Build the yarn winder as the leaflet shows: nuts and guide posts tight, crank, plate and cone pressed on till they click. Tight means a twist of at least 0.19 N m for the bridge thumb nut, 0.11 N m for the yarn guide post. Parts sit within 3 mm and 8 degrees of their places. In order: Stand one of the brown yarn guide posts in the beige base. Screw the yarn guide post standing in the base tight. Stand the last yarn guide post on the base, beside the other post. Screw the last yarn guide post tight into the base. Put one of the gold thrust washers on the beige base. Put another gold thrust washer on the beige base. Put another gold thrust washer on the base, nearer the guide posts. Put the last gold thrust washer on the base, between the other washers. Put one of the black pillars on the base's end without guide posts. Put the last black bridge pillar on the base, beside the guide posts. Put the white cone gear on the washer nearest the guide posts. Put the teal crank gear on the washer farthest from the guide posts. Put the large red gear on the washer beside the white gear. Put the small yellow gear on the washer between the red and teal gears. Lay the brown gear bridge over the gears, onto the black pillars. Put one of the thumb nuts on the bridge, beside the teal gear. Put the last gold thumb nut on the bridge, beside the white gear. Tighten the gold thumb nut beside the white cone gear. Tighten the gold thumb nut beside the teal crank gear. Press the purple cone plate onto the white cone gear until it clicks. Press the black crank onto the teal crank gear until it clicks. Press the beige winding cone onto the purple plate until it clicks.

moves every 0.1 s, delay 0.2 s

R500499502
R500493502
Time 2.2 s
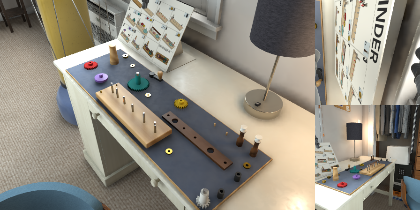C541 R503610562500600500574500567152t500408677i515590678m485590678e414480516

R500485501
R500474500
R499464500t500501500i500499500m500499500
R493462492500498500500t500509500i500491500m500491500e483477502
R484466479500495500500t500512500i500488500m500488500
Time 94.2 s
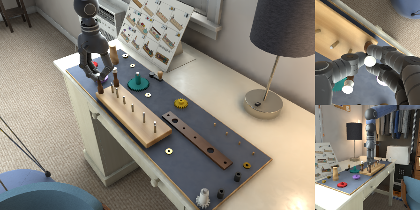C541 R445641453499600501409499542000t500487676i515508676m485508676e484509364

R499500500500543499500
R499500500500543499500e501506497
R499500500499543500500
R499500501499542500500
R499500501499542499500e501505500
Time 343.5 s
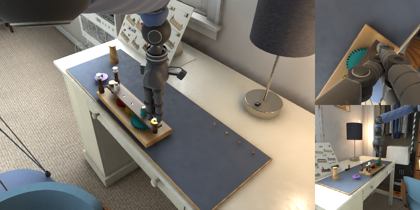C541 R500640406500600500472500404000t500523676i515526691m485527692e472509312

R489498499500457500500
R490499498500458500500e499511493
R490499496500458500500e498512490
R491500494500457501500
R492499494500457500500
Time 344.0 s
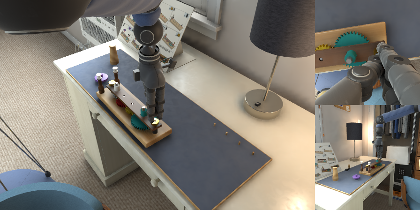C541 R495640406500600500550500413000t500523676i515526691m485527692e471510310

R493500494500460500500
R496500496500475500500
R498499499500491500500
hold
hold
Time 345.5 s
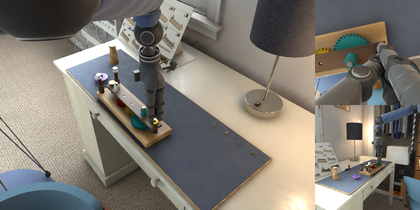C541 R497642407500600498522498403000t500523676i515526692m485528692e473514312

R509506499503545500500t500521486e498512491
R509506497503545499500t500520487
R508506495502546499500t500521486
R507506494502546499500t500520487
R506506493502545498500e496513487
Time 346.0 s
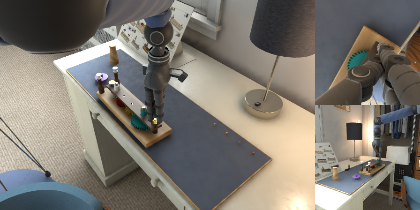C541 R502642406499600498450498413000t500523676i515527692m485529692e473516312

R505506492502545498500e495509487
R503506491501546498500
R502506490501546498500
R500506490501546497500
R498506490500545497500e494510486
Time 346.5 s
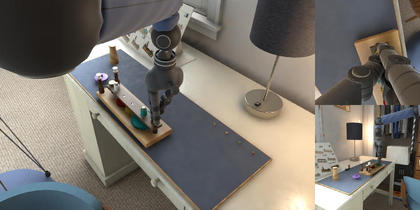C541 R505642401498600500401498487000t500523676i515527692m485528692e471521306

R496506490499546497500e494508486
R495506491499546498500e495510488
R493506491499546498500e495510489
R492507492499546498500e495510489
R490507493499546498500e495504491
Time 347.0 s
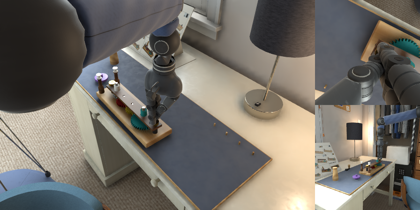C541 R503642396498600501418498558000t500523676i515526692m485528692e469524300

R489507495498545499500e498494498
R488506497498545499500e499497500
R488506499497546499500e500503498
R488506500498546500500e501506501
R488506502498545501500
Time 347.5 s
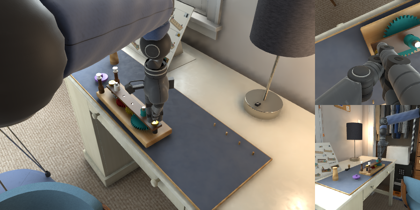C541 R498642393501600502496498600000t500523676i515526691m485527692e465524295

R489507504498546501500
R489507505498546501500
R490507506498545501500e505504507
R492507507498545502500e507504511
R493506508498546502500e508505512
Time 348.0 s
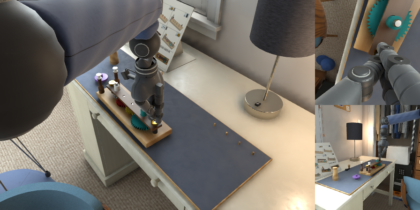C541 R493642396502600501571498571000t500523676i515526691m485527692e465526295

R494506509499543502500e507505511
R496506505499527502500
R497506501
R498506499500502503500
hold
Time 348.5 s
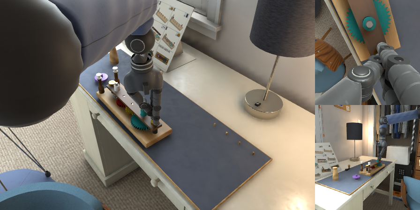C541 R491642399502600500598498521000t500523676i515526692m485527692e468526298

hold
R499502499e500498501
R500499499499499502500e501493504
R501496498499491502500e500488502
R501494496500481502500e498488500
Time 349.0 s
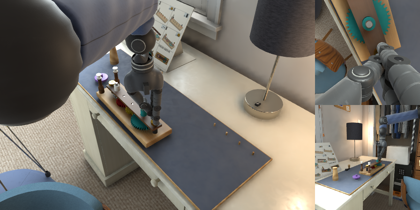C541 R491642399501600500598499522000t500523676i515526692m485527692e468525299

R501494494500470501500
R502497492500461500500
R504498493500458500500e497499495
R506499494500457500500e498497498
R507499496500457500500e499497499
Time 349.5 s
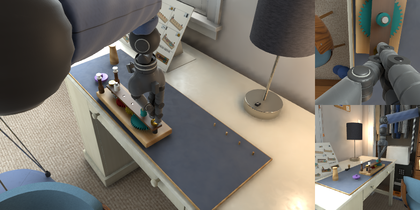C541 R493641396500600500575500566000t500523676i515526692m485527692e466521297

R508499497500457499500e499498499
R508498498500457499500e500498501
R508499499499457500500e502499503
R508499501499457500500e503497505
R508499503500457499500e502496504
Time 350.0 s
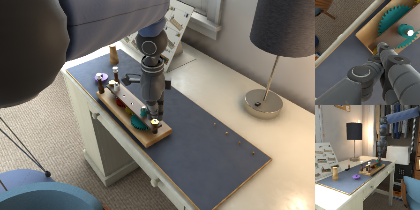C541 R497641394500600500505500600000t500523676i515526692m485527692e466519297

R507498504500457499500e502494505
R506498505500457500500
R506498507500457500500e504502506
R506498508500457500500
R504499509500457499500
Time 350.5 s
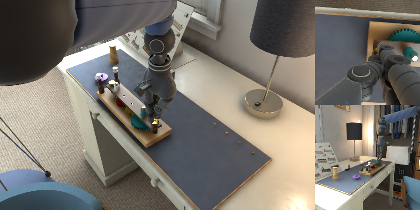C541 R502641396500600500426500567000t500523676i515526692m485527692e468517301

R502499509500457499500
R500499509500457500500e504495509
R499498510500457500500e504493510
R498498510500457499500e504494511
R496498510500457500500e503495508
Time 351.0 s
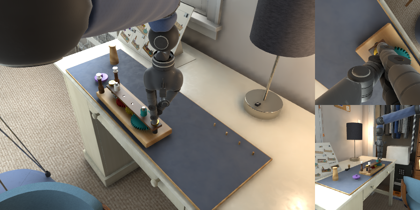C541 R504641401500600500400500492000t500523676i515526692m485527692e470514307

R495498509500457500500e502494506
R494498508500457500500e502495506
R492498507500457500500e502495506
R491499507501457500500e501496505
R490499505501458500500e500501500
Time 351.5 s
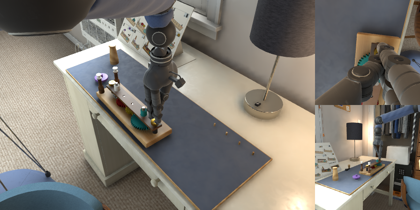C541 R502641405500600500437500423000t500523676i515526692m485527692e472510311

R489499503500458500500e500503498
R489499502500457500500
R489499501500457500500e500506497
R489498499500457500500e499511492
R490498497500457500500
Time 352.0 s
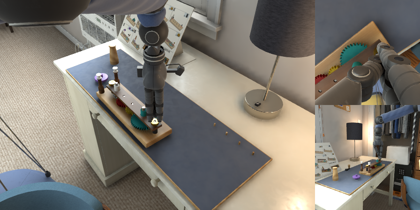C541 R497641407500600500511500401000t500523676i515526692m485527692e472510311

R491498496500457500500
R491499496500457500500
R492500494500457500500e497498496
R493500494500460500500e496495494
R495499496500475500500
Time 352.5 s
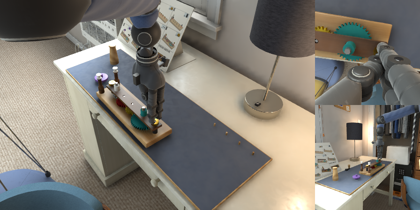C541 R493641405500600500574500433000t500523676i515526692m485527692e470511309

hold
hold
hold
R498502501
R498506502500503500500
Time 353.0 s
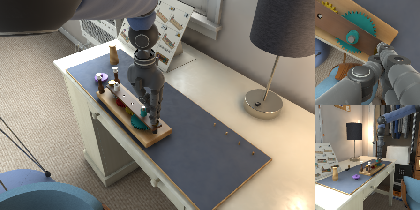C541 R492641403500600500591500458000t500523676i515526692m485527692e469509307

R500506505500518500500
R503506508500535500500
R505507509501543501500e505511506
R507507507501545501500e504510503
R508506506502545501500e502512499
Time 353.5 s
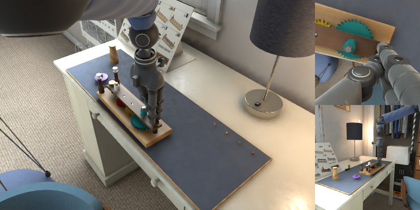C541 R494642406501600499566499425000t500523676i515526692m485528692e472511311

R508506504502545501500e501513496
R509506502502545500500e501513497
R509506501502545500500e500513493
R509506499502545500500e499514491
R509506497503545499500e497514488
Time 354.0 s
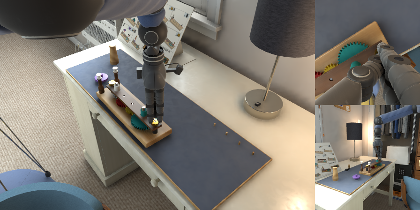C541 R498642407500600498497498400000t500523675i515526692m485529692e473513313

R508506496502545499500e497514487
R507507494502546499500e497515487
R506506493502545498500e496515486
R505506492502545497500e495514485
R503506491501545497500e494512483
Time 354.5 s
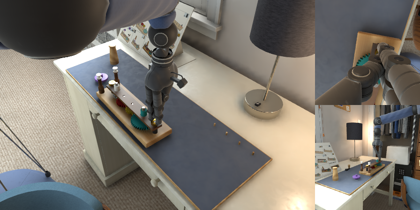C541 R503642404498600499424497435000t500523675i515527692m485529692e473517311

R502506490501546498500e494512484
R500507490501546498500e494514484
R498507490500546497500e494512484
R496506490500545497500e494512486
R495506490500545497500e493511485
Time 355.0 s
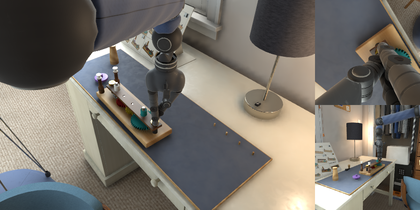C541 R505642399498600500402498520000t500523675i515526692m485528692e470522304

R493507491499546498500e495511489
R491507493499546498500e496510492
R490507494498546498500e497508493
R490507495498546499500e497508493
R489507496498546499500e498507496
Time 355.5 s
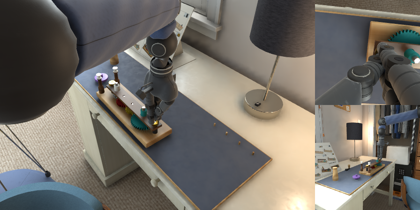C541 R502642395499600502442498581000t500523676i515526692m485527692e467525298

R489507498498546499500
R488507500498546500500
R489506502497546500500
R489506504497546501500e505504507
R489506505498546501500e504503506
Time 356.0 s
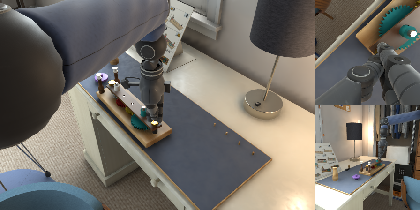C541 R496642394501600502529498596000t500523676i515526692m485527692e465528293

R490506506498546501500e505504508
R491506507498545502500e506506509
R493506508498545502500e507505509
R494507508499543502500e506506509
R495507505499527502500
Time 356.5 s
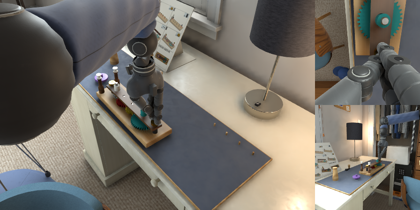C541 R492642397502600501586498550000t500523676i515526692m485527692e466529295

R497506501499510502500
hold
R498506499
hold
R499502499e500497500
R500498499500499503500e500493502
